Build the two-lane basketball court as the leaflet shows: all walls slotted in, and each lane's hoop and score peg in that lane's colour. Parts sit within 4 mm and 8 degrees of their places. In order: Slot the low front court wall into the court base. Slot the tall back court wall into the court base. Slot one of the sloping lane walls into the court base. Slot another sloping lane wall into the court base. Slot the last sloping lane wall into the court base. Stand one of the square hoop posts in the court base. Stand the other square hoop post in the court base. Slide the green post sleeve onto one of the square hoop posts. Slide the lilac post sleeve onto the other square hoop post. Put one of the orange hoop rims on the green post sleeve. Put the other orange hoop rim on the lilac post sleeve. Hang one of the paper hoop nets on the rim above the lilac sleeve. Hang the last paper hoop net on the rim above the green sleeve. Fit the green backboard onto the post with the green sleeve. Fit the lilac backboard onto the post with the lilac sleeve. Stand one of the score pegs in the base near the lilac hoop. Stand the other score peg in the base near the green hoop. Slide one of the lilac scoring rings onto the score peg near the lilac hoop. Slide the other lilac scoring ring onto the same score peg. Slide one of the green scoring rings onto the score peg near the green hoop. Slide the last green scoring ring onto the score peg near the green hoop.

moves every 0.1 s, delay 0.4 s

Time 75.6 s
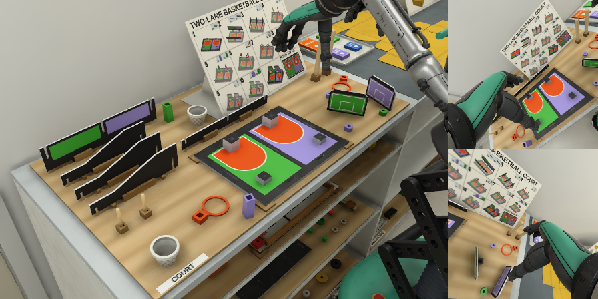C538 R592613537500600500444500583096t515488623i521606624m504606625r487607622l472604602e680567562 L539599460500600500557500418096t515512623i521394624m504394625r487393622l472396602e585587371

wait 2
R501500501 L501500501
R502500502 L501500502 B499501500
R502500502 L502499503 B499502501
R502499502 L502499502 B499503501
R502499503 L502500503 B499504501
R502500504 L502500504 B499504501
R503500504 L502500505 B498504501
R505500506500501500500 L503500506500501500500 B498505501
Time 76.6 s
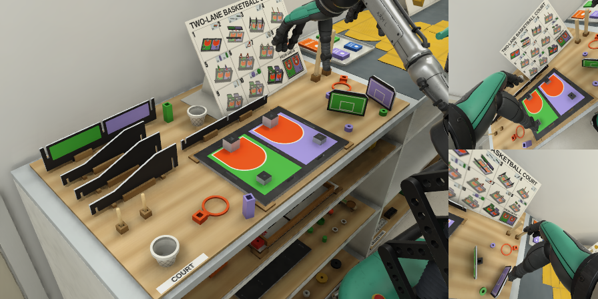C538 R592613537500600500443500582096t515488623i521606624m504606625r487607622l472604602e680567562 L539598461500600500557500418096t515512623i521394624m504394625r487393622l472396602e584587371

R505500506 L504500506 B498506501
R504500505 L504500506 B498506502
R505500506 L504500508 B497507502
R506499507 L505499508 B497508502
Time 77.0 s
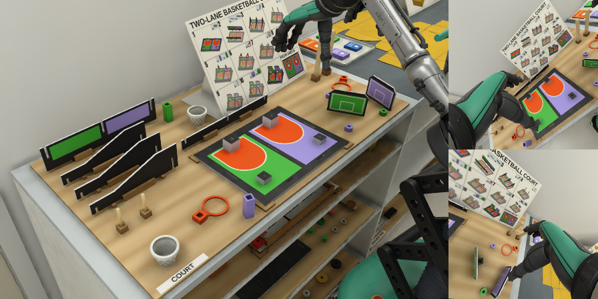C538 R592613538500600500444500583096t515488623i521606624m504606625r487607622l472604602e681568561 L539599461500600500556500417096t515512623i521394624m504394625r487393622l472396602e581586370

R506499508 L505499509 B497508502
R507499509500501500500 L505500509500501500500 B497508502
R507500510 L506500510 B496509502
R507500510 L506500511 B496510503
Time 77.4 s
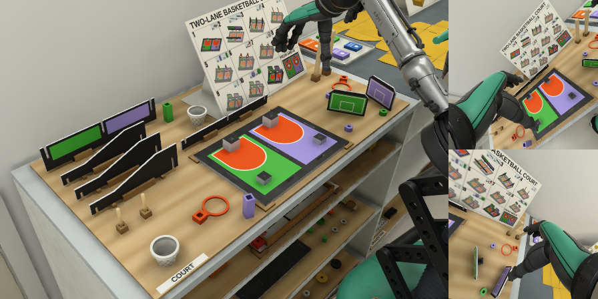C538 R592613537500600500443500582096t515488623i521606624m504606625r487607622l472604602e681568560 L539599461500600500557500418096t515512623i521394624m504394625r487393622l472396602e578586368

R508500509 L506500511 B496510503
R508499510500501500500 L507500511500501500500 B496511503
R508500512 L507500512 B496512503
R509500512 L507499513 B496512503
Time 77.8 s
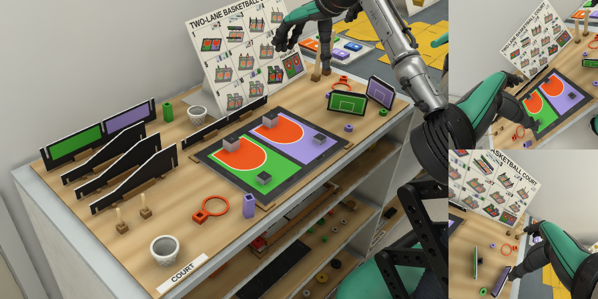C538 R592613538500600500443500582096t515488623i521606624m504606625r487607622l472604602e682569558 L539599461500600500557500418096t515512623i521394624m504394625r487393622l472396602e573585366

R509500512 L507499514 B495512503
R510499513500501500500 L508500514500501500500 B495512503
R510499513 L509500514 B495513503
R510499513 L509500515 B495513503
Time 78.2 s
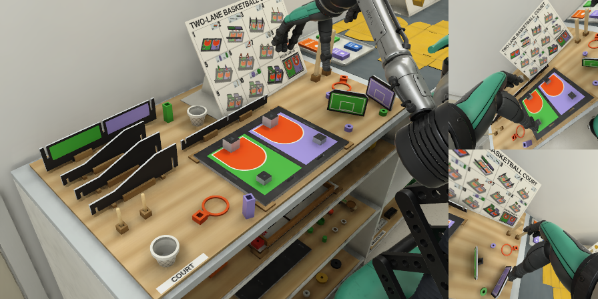C538 R592613538500600500443500582096t515488623i521606624m504606625r487607622l472604602e683570556 L539599460500600500557500418096t515512623i521394624m504394625r487393622l472396602e566585364

R510500514 L508500515500501500500 B494514503
R511500514500501500500 L508500515 B494514504
R511500514 L509500515500501500500 B494515504
R511499514500501500500 L510499516 B495515504
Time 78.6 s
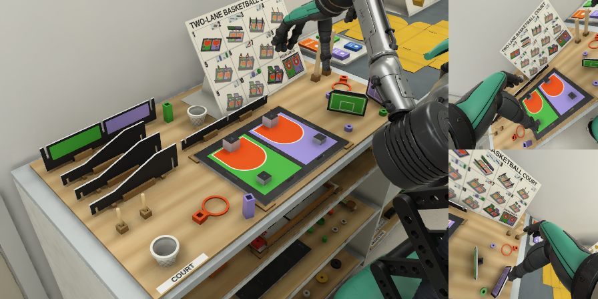C538 R592613538500600500444500583096t515488623i521606624m504606625r487607622l472604602e685571552 L539599461500600499557499418096t515512623i521394624m504394625r487393622l472396602e557585363

R511500515 L510500517500501500500 B494515504
R511500516500501499500 L509500518 B494515504
R513500516 L510500517500501500500 B494516504
R513499515500501500500 L510499517 B494516504
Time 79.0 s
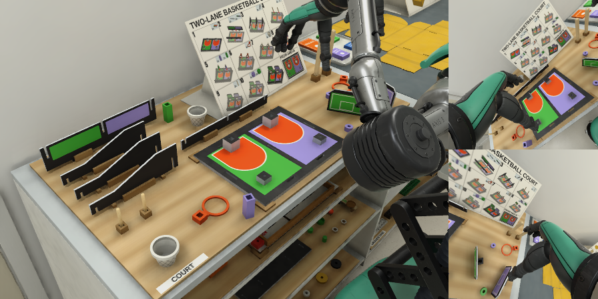C538 R592613537500600500443500582096t515488623i521606624m504606625r487607622l472604602e687573548 L539599460500600499556499417096t515512623i521394624m504394625r487393622l472396602e546587364

R512500515 L509500517500501500500 B494516504
R512500516501501500500 L510500517 B494516504
R512500517 L510500518500501500500 B494516504
R512500516500501500500 L510500518 B493516504
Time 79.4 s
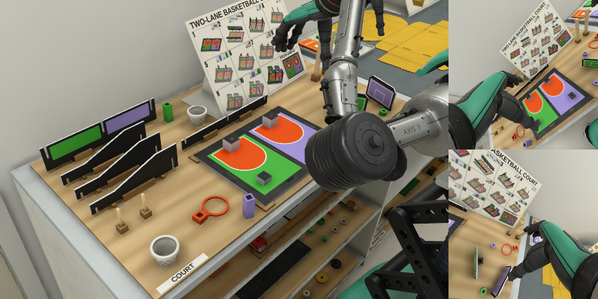C538 R592613538501600500443500582096t515488623i521606624m504606625r487607622l472604602e688575543 L539599460500600499556499417096t515512623i521394624m504394625r487393622l472396602e535592368

R513500516 L510499518500501500500 B493517504
R513499516500501500500 L511499518 B494517504
R513499516500501500500 L511500518501501500500 B494517504
R512500518500501500500e515500497 L510501519 B494516505
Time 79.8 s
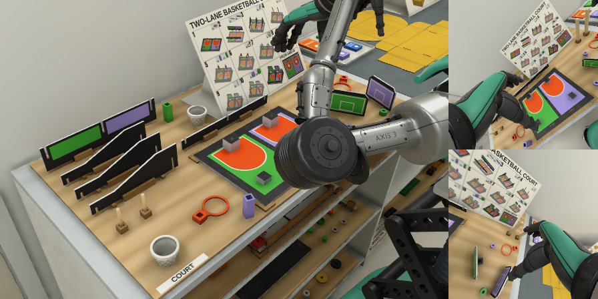C538 R592613538500600501443500582096t515488623i521606624m504606625r487607622l472604602e689577537 L539599461501600500556499417096t515512623i521394624m504394625r487393622l472396602e525596374

R513500517500501500500e514501497 L510500518500501500500 B493516505
R513499516500501500500 L511499518 B493517504
R513500516500501500500 L511500518500501500500 B493517504
R512498516 L510499517 B494516504
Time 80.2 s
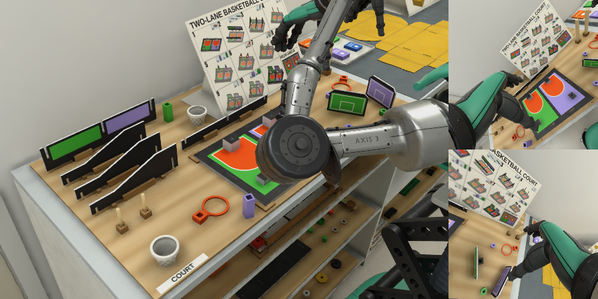C538 R592613537500600500443500582096t515488623i521606624m504606625r487607622l472604602e690578530 L539599461501600500556500417096t515512623i521394624m504394625r487393622l472396602e519598378

R512500516500501500500 L510500518500501500500 B494516504
R513500517 L511499519 B494517504
R513500516500501500500 L510500518500501500500 B494516504
R512499515 L510500516 B494516504
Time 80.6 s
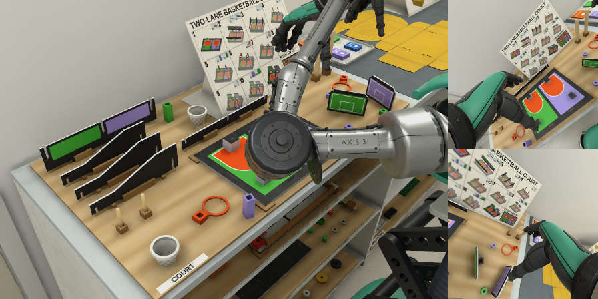C538 R592613537500600500443500582096t515488623i521606624m504606625r487607622l472604602e691580524 L539599460501600500557499418096t515512623i521394624m504394625r487393622l472396602e514598381

R512500515500501500500 L510500516500501500500 B494516504
R512500515 L510500517 B494516504
R511499515501501500500 L509499517501501500500 B494515504
R511499515 L509499517 B494515504
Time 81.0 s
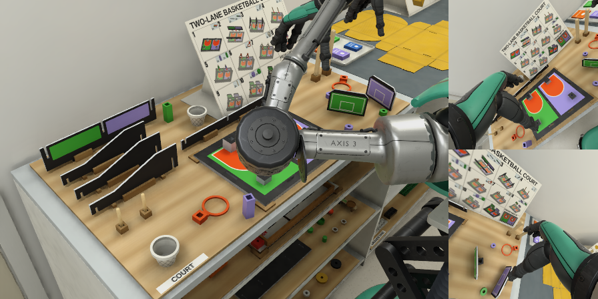C538 R592613537500600500444500583096t515488623i521606624m504606625r487607622l472604602e691582517 L539599461501600500556499417096t515512623i521394624m504394625r487393622l472396602e511598383

R512500515500501500500 L509500516 B494514504
R511500514 L509500515500501500500 B494514504
R511500514500501500500 L509500515 B495514504
R510500513 L509499515500501500500 B495514503
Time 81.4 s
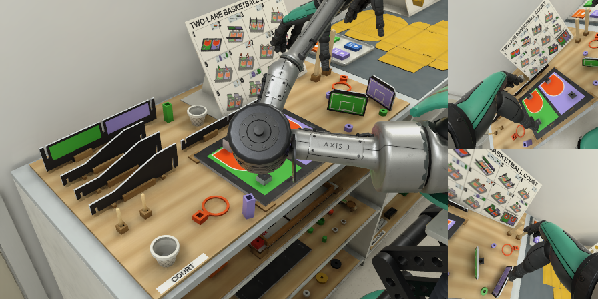C538 R592613537500600501443500582096t515488623i521606624m504606625r487607622l472604602e690584510 L538599460501600500556499417096t515512623i521394624m504394625r487393622l472396602e509597383

R509500513500501500500 L508500514 B495513503
R510500513 L508500514 B495513504
R510499512500501500500e506498497 L508500513501501500500 B495513504
R509500512 L508500513 B495512503
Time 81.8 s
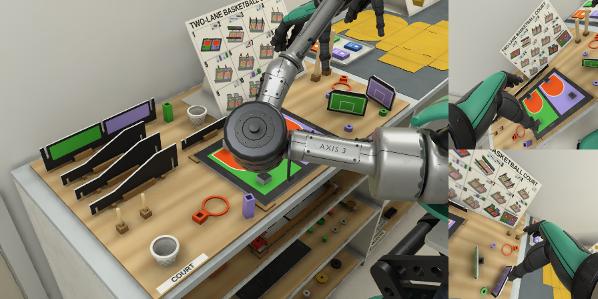C538 R592613537500600500444500583096t515488623i521606624m504606625r487607622l472604602e689585504 L539599460501600500556499417096t515512623i521394624m504394625r487393622l472396602e508596383

R509499511 L507499512 B496511502
R509501511500501500500 L507500512500501500500 B496511503
R508500511 L507500512 B496511503
R507500510 L506500511 B496510503
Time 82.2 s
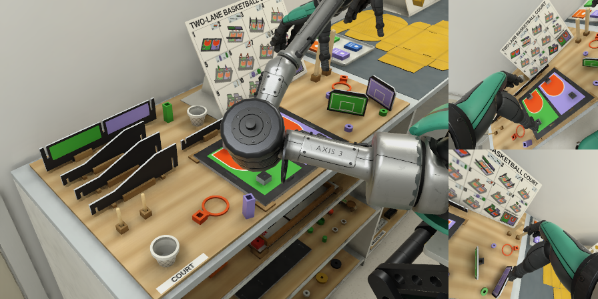C538 R592613537500600500444500583096t515488623i521606624m504606625r487607622l472604602e687585498 L538599460501600500556499417096t515512623i521394624m504394625r487393622l472396602e507595382

R507499509 L506499510 B496509502
R507499508500501500500 L506499509 B496509502
R508499508 L506500509500501501500 B497509502
R506500508 L505500509 B497508502
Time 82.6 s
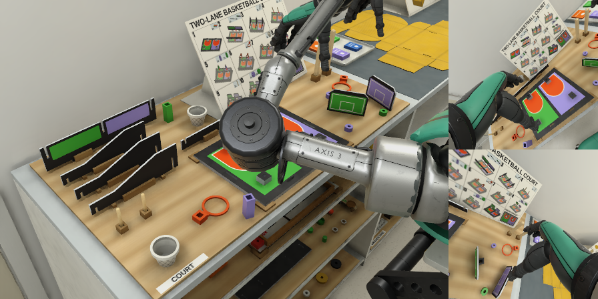C538 R592613537500600500444500583096t515488623i521606624m504606625r487607622l472604602e686586494 L538599460501600500556499417096t515512623i521394624m504394625r487393622l472396602e507594382

R505500508 L504500508 B497507502
R505500507 L504500507 B498507502
R505499506 L504499506 B498506502
R504499505 L503499506 B498505501
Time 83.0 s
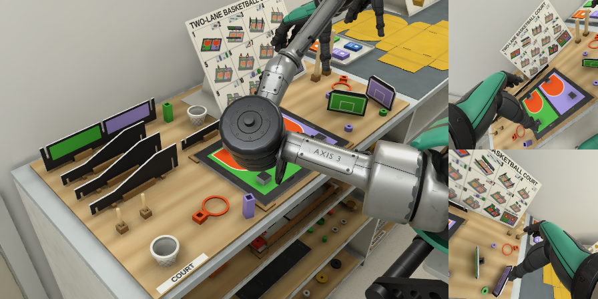C538 R592613537500600500444500583096t515488623i521606624m504606625r487607622l472604602e685586490 L539599460500600500556500417096t515512623i521394624m504394625r487393622l472396602e507593381

R504500504500501500500 L503500505500501500500 B498505501
R504500504 L503500504 B498505501
R502500503 L502500503 B498504501
R502499503 L502499503 B499503501
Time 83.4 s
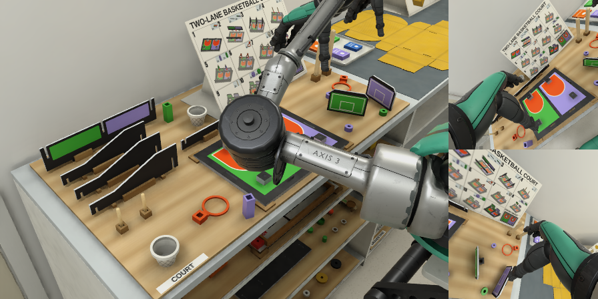C538 R592613537500600500443500582096t515488623i521606624m504606625r487607622l472604602e683587488 L538599460500600500557500418096t515512623i521394624m504394625r487393622l472396602e507593381

L502499503
R502500502 B499501500
L501500502
hold
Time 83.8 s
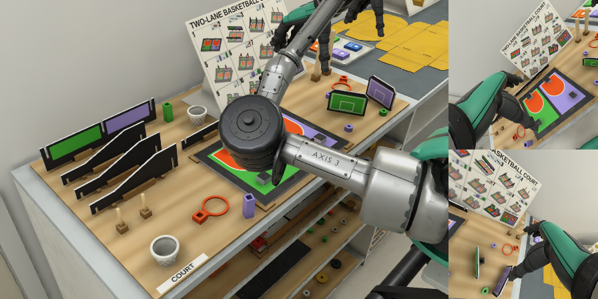C538 R592613536500600500444500583096t515488623i521606624m504606625r487607622l472604602e683587486 L538599460500600500556500417096t515512623i521394624m504394625r487393622l472396602e507592380

R500499500
hold
hold
hold
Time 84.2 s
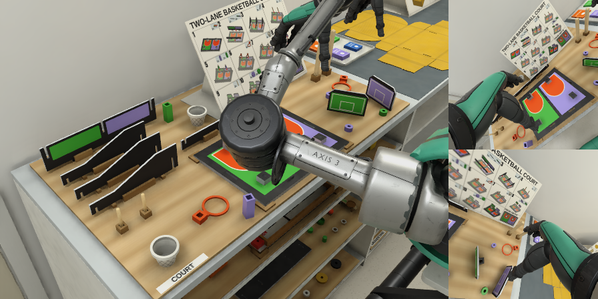C538 R592613537500600500444500583096t515488623i521606624m504606625r487607622l472604602e683587486 L539599460500600500556500417096t515512623i521394624m504394625r487393622l472396602e508592380

hold
hold
Lr500502500
Li501500500m501500500r500520501l501508504
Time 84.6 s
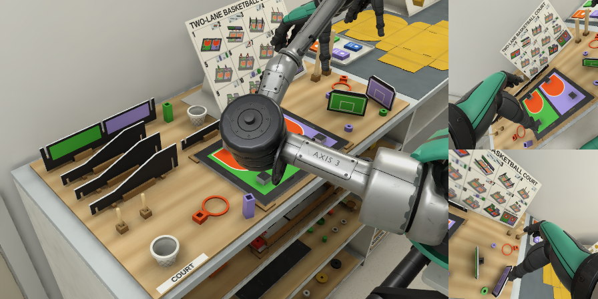C538 R592613537500600500444500583096t515488623i521606624m504606625r487607622l472604602e683587486 L539599460500600500556500417096t515512623i521394624m504394625r487393622l472396602e508592380

Li502500500r501552487l503537506
Li502500500m502500500r502562457l507561486
Lr502542447l506553460
Lr502514461l505527456
Lr501501487l501504474
Lr500500498l500500491
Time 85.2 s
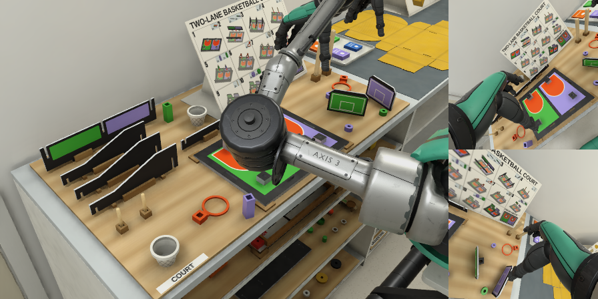C538 R592613537500600500444500583096t515488623i521606624m504606625r487607622l472604602e683587486 L539599460500600500556500417096t515512623i523395624m506394625r489455594l476449600e508592380

L499501501t500498501i501506501m500503500r500500497l500499495
L493507505500499500500t500492501i501511501m500508500e498498496
L486514511500498500500t500489501i500514501m500512500e496496493
L478520516500497500500t500488501i500512500m500512500l500500499e497501494
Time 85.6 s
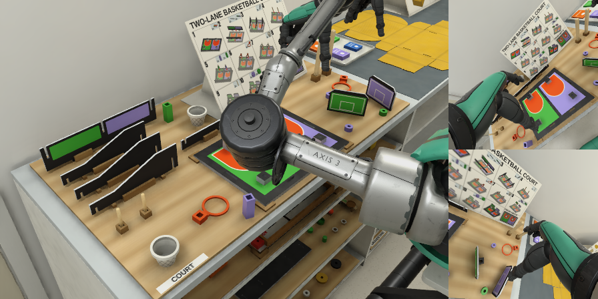C538 R592613537500600500444500583096t515488623i521606624m504606625r487607622l472604602e683587486 L539599460500600500556500417096t515512623i523394624m506394625r490460569l479461564e508592380

L472526520500497500500t500488500i500511500m500512500e498509497
L470528522501497500500t500488500i500511500m500512500
L470531523501496500500t500488500i500512500m500512500
L470529523501496500500t500488500i500512500m500512500
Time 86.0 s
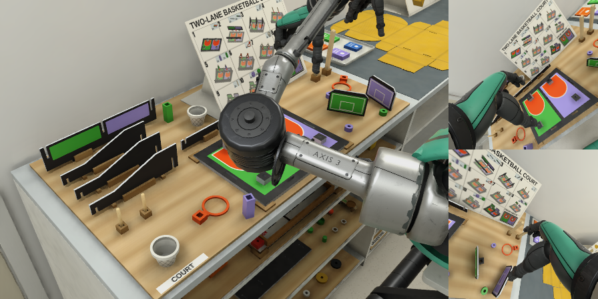C538 R592613537500600500444500583096t515488623i521606624m504606625r487607622l472604602e683587486 L531605466500600499559499419075t515500625i524411626m506407625r490460566l479461560e507592378

L470530523500496500500t500489500i500511500m500512500
L470529523501496500500t500490500i500506500m500507500
L471529523501497501500t500496500i500503500m500505500
L471529522501497501500t500497500m500503500
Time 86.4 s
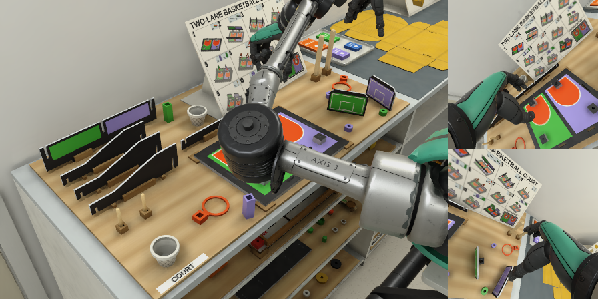C538 R592613537500600500444500583096t515488623i521606624m504606625r487607622l472604602e683587486 L520617474500600499562499422049t515487625i524424626m506421625r490460566l478461560e507597379

L472529522501496500500i500502500m500501500
L475529520t500492498i499505499m500504499r500499499l500500498e509506512
L479530518501498501500t500498500i500501500m500501500r500499500l501500500e509506512
L482530516501498501500i500498500e510507511
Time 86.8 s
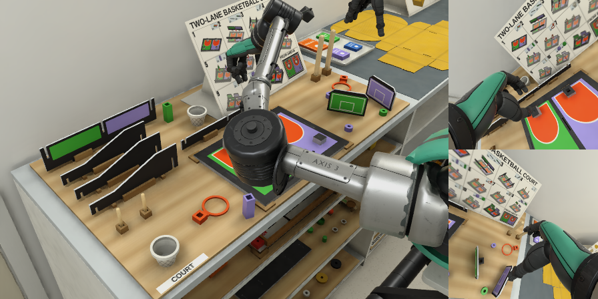C538 R592613537500600500444500583096t515488623i521606624m504606625r487607622l472604602e683587486 L507629484500600499566499425033t515478625i524430626m506429625r490460566l478461560e510602383

L485530514r500500501l500500501
L487528512
L491527509
L494521507
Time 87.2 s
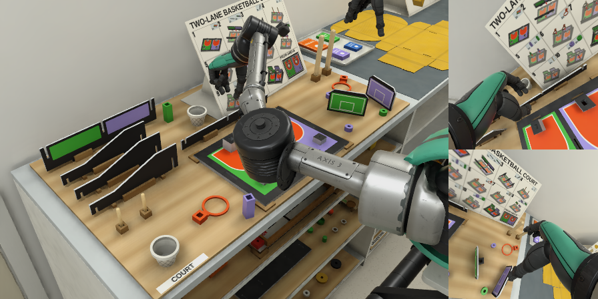C538 R592613537500600500444500583096t515488623i521606624m504606625r487607622l472604602e683587486 L497642492501600499569499428028t515475624i524432625m506431625r490459566l479461559e514604389

L496514504
L499507502
hold
hold
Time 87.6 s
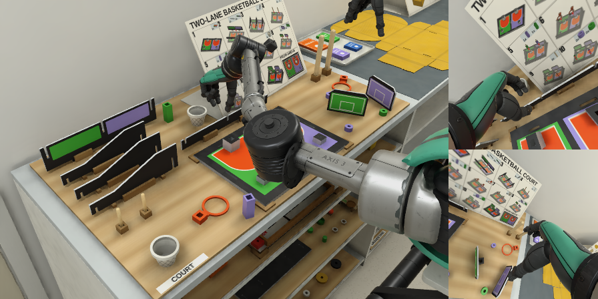C538 R592613537500600500444500583096t515488623i521606624m504606625r487607622l472604602e683587486 L493653496500600500569499428030t515476625i524430625m506431625r490460566l478461560e518608393

L500499500500499500500
hold
hold
hold
hold
